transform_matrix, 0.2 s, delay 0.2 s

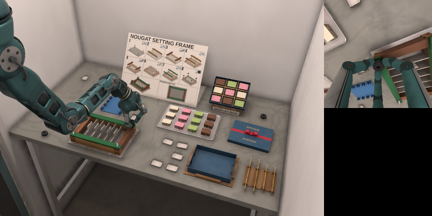R 391 351 70, 2 6 -100, -99 -13 -2, 23, tips 0 -19 152, 18 10 152, -17 10 152. Base. Camera 381 -724 1012, 10 77 -63, 99 -14 0
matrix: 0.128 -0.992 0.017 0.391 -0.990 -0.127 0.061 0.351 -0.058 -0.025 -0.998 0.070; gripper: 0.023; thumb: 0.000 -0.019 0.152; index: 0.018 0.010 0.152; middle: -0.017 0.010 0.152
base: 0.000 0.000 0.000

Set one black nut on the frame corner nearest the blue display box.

matrix: 0.128 -0.992 0.016 0.392 -0.990 -0.126 0.060 0.351 -0.058 -0.024 -0.998 0.070; gripper: 0.025; thumb: 0.000 -0.021 0.152; index: 0.019 0.011 0.152; middle: -0.019 0.011 0.152
